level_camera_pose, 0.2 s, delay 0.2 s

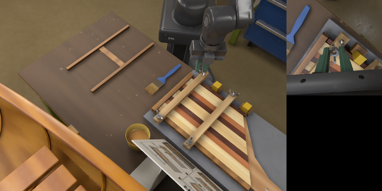R 223 747 580, -1 100 0, 100 1 -2, 18. Base. Camera 846, 2 85 53, 100 -2 0
R556687395499600500600501498018 B500500500

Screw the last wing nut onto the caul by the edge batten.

R561688397500600500600500500000
